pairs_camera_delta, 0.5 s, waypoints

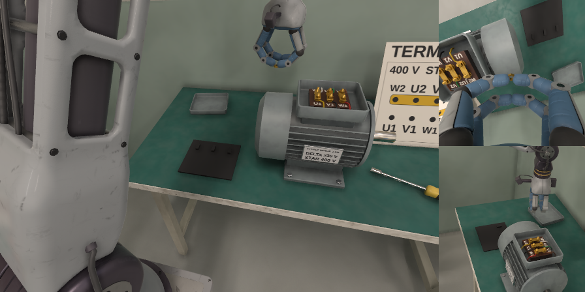R 151 -210 589, 7 73 68, -86 -30 41, 5, tips 19 -11 130, 18 10 130, -18 6 130, -18 -6 130. Base. Camera 535, -7 -73 -68

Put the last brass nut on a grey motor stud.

position x=+77 y=+25 z=-21 rotation rx=-0.1 ry=+3.1 rz=+2.7 grip=-5 thumb thumb_x=+0 thumb_y=+2 thumb_z=-2 index index_x=+0 index_y=-5 index_z=-3 middle middle_x=+0 middle_y=-3 middle_z=-2 ring ring_x=+0 ring_y=+3 ring_z=-2 | base forward=+0 left=+0 turn_left=+0.0
